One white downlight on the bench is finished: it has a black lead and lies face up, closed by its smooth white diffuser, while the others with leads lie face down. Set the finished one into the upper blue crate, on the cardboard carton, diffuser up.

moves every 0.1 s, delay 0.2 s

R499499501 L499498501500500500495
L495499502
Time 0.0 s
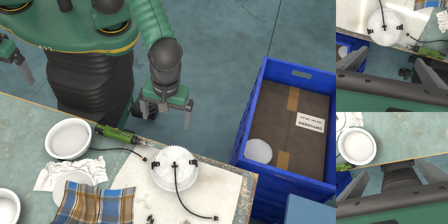C557 R387685406500600500404500529110e368582474 L505690370500600500404500529110e474589435

L488502504500499502490
L477504507500498504500
L468506509500497505485
L459508511501496507500
L451511512501495508484
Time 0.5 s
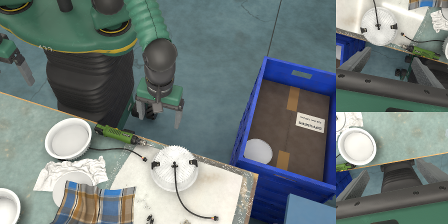C557 R387685406500600500404500529110e368582474 L498692372496600500404496527088e473588436

L446512513501494509500
L445513514501494509485
L445515513501494510500
L446518512501494510491
L450523511501495511500
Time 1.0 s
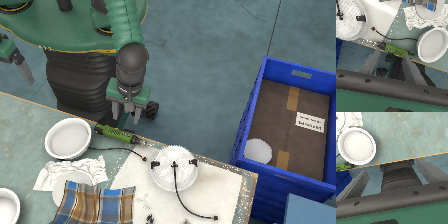C557 R387685406500600500404500529110e368583474 L471699378482598501403482517051e468586439

L454529510501495511500
L463533507500494509500
L473533504500495508500
L483527502500497506500
L490520501500498504503
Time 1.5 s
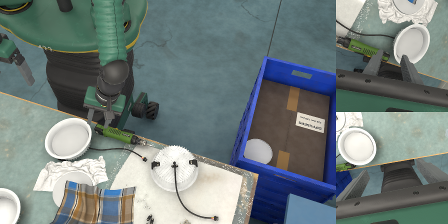C557 R387685406500600500404500529110e368583474 L448714383465594500406465507042e468588433

L495512500500498502500
L498504501499499501495
R499498502
L499498501
hold
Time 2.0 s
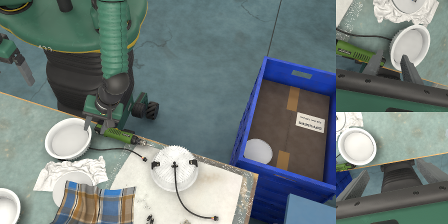C557 R387685406500600500404500529110e368582474 L444723383460592499408460504040e473594425

hold
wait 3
L499497502
hold
L499498502
hold
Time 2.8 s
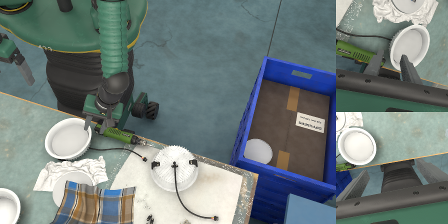C557 R387685406500600500404500529110e368582474 L444722383460592499408460504040e473594426

hold
L497504501
L493511501
L490518500
L489522500
L489523500
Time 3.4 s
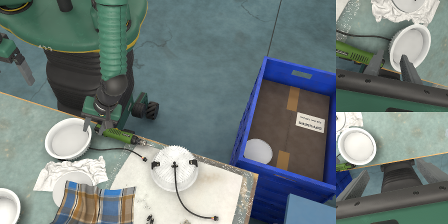C557 R387685406500600500404500529110e368582474 L442726383460592499408460504040e473595424

L489521501
L490517501
L492513501
L495509501
L497506501
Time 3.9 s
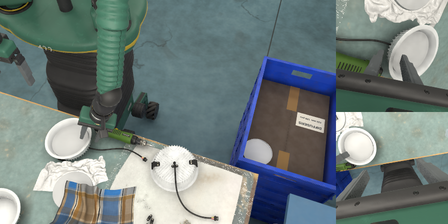C557 R387685406500600500404500529110e368582474 L437737383460592499408460504040e475603415

L498502501
hold
hold
L499498501500499500460
hold
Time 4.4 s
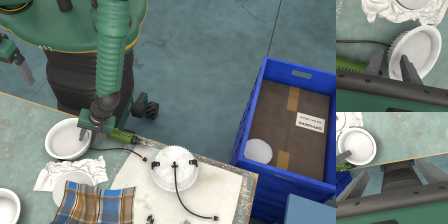C557 R387685406500600500404500529110e368582474 L436740383460592499408460504040e476606412

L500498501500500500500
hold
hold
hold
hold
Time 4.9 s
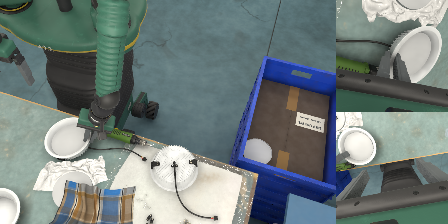C557 R387685406500600500404500529110e368582474 L436740382460592499408460504010e476606412

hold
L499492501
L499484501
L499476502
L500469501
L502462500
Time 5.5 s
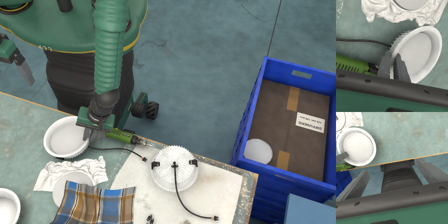C557 R387685406500600500404500529110e368582474 L436736382460592499408461504009e474604414

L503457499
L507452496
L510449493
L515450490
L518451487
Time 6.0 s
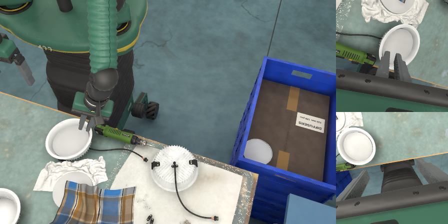C557 R387685406500600500404500529110e368582474 L438715381460592498408460504012e468591428

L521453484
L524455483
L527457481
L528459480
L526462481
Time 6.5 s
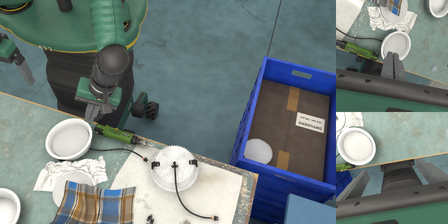C557 R387685406500600500404500529110e368582474 L449690373460592499408460504000e466585439

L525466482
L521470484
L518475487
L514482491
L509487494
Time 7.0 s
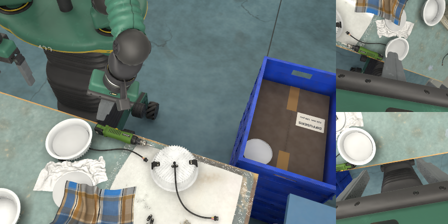C557 R387685406500600500404500529110e368582474 L462672363460592499408460504000e469587437

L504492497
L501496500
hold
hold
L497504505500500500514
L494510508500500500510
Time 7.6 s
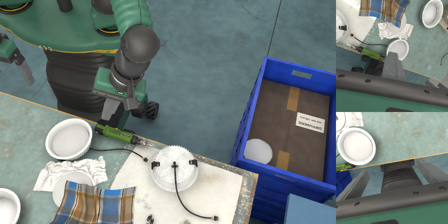C557 R387685406500600500404500529110e368582474 L466668361460592499408460504000e471588435

L490517512
L488523516499500500507
L486530521
L484535524499500499514
L482538525
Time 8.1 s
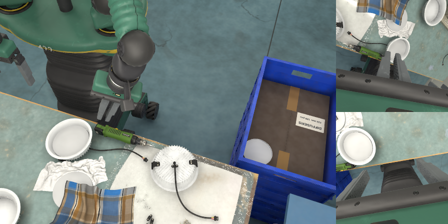C557 R387685406500600500404500529110e368582474 L462676365460592499409460504014e470587437

L481540525500500500507
L481541523
L482542520500500500504
L483543516
L483543513
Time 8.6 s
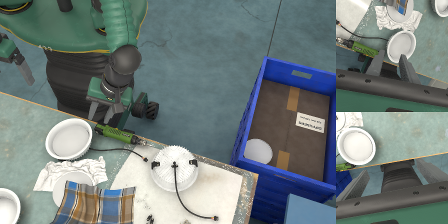C557 R387685406500600500404500529110e368582474 L453697377460592498408460504035e468586438

L485537509
L488531505
L492523502499500500500
L494515501499500500504
L497507501499500499500
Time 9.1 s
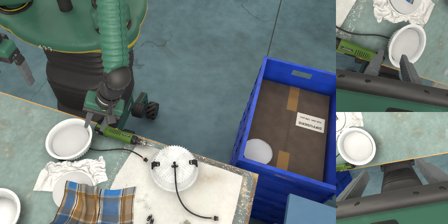C557 R387685406500600500404500529110e368582474 L445717382460592499409460504039e471592428

L498501501499500499497
hold
hold
hold
hold
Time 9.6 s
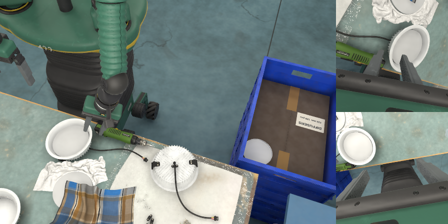C557 R387685406500600500404500529110e368582474 L443724382460592498408460505040e472594425

L498504501
L495510501501500500500
L492517501
L490521501
L490521501
L490519501
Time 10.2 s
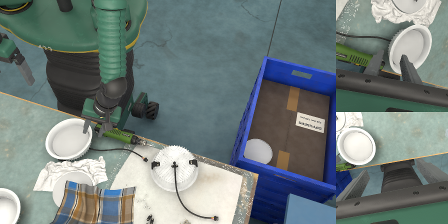C557 R387685406500600500404500529110e368582474 L442728382460592499408460504040e473597421

L492516501
L494512501
L495508500
L496505501
L498502501
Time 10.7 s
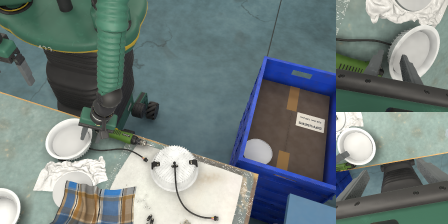C557 R387685406500600500404500529110e368582474 L437739382460592499408460504040e475604414

hold
hold
L500498501500500500460
hold
hold
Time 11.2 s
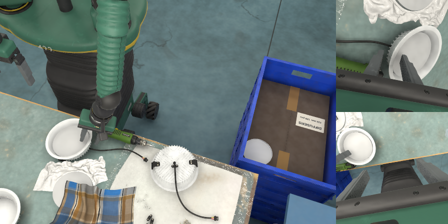C557 R387685406500600500404500529110e368582474 L436740382460592499408460504040e475606412

hold
hold
hold
L499498502
hold
hold
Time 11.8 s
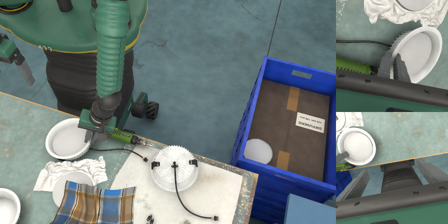C557 R387685406500600500404500529110e368582474 L436740382460592499408461504009e475606412

hold
hold
L499492501
L499484501
L500476501
L500469501
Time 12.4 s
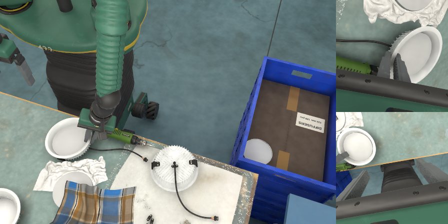C557 R387685406500600500404500529110e368582474 L436739382461592499408461504009e475605413

L501461500
L503456498
L507452495
L511449492
L515449489
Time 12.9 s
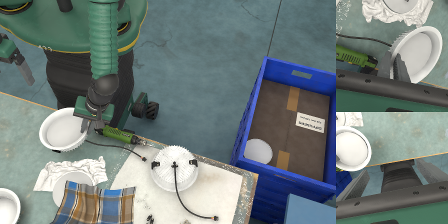C557 R387685406500600500404500529110e368582474 L438720381461592499408461504009e469594424

L518451487
L521453485
L523454483
L526456481
L528459480
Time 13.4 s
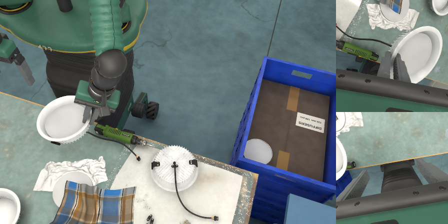C557 R387685406500600500404500529110e368582474 L446697375461592499408461504009e466586437

L527462480
L525465482
L521470485
L517475488
L512481491
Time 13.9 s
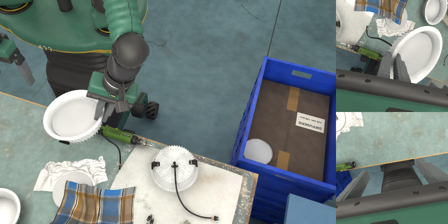C557 R387685406500600500404500529110e368582474 L461675364460592499408461504009e469586437

L508486494
L504492497
hold
hold
hold
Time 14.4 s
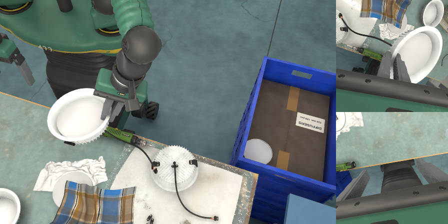C557 R387685406500600500404500529110e368582474 L467668360461592499408461504009e471588434

L499497502
hold
L499497502500500501500
hold
hold
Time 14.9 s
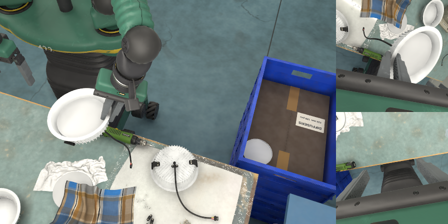C557 R387685406500600500404500529110e368582474 L467668360460592499408461504009e471588434

hold
hold
hold
hold
hold
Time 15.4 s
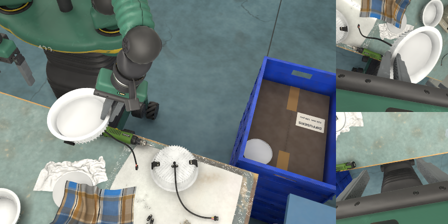C557 R387685406500600500404500529110e368582474 L466668360460592499408460504009e471588434

B498508506
B495523516
B492537525
B490545530
B490544530
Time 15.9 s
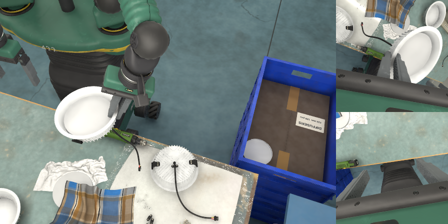C557 R394685405501600500403501526110e373582473 L474667362461592497408462501009e477588435

B492535524
B495520515
B498510508
L483492503 B499515511
B497530520
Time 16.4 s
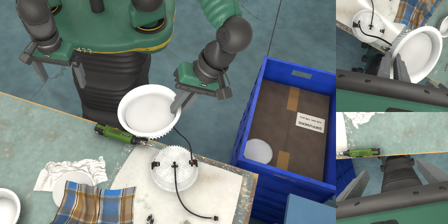C557 R427685402498600500402498517110e396582468 L511669366459591494409459493009e503588440

B495543528
B495547530
B496542526
B497529518
B499512509
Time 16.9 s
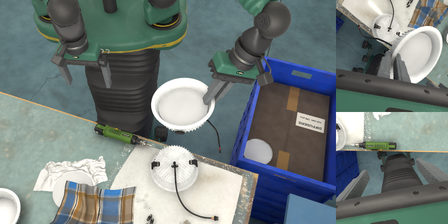C557 R451685401500600500400500509110e415583463 L538668372461592491410460485009e524588444

B500510509
B501523517
B501538526
B500547531
B500548530
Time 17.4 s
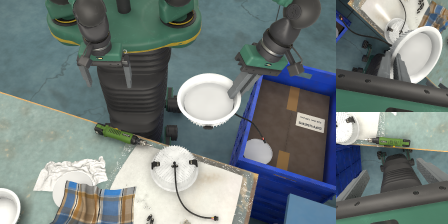C557 R462685400501600500400501504110e429582461 L549666375463592489410462481009e538588449

B501538524
B501520514
hold
hold
hold
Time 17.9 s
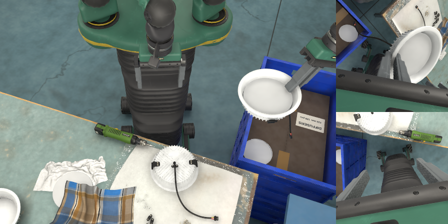C557 R500685400498600500400498494110e454582457 L590670384461591485414458472009e565588454

hold
hold
hold
hold
hold
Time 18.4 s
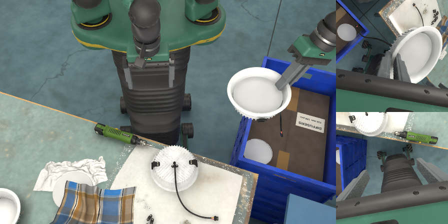C557 R494685399500600500400500495110e452582457 L584668383463592485412460473009e563588454

hold
hold
L498497501 B500500500
L500498501
hold
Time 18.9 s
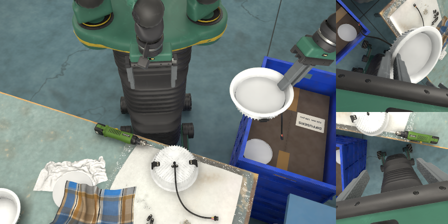C557 R494685399500600500400500495110e453582457 L585668383463592485412460472009e564588454

hold
hold
hold
hold
hold
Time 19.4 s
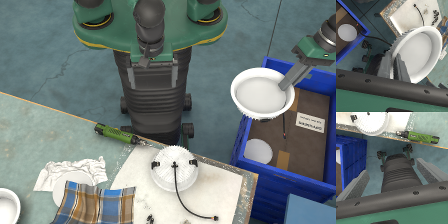C557 R495685399500600500400500495110e453582457 L585668383463592485413460472009e564588454

hold
hold
hold
hold
hold
